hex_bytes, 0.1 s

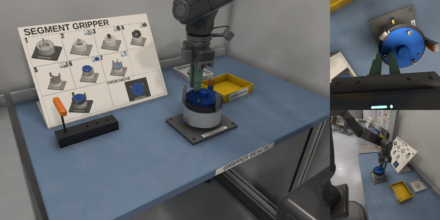R 94 340 721, 0 100 0, 34 0 -94, 15. Base. Camera 459, 1 51 86, 100 -1 0

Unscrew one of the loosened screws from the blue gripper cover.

7FD8018087FF803A8EDDA800800800
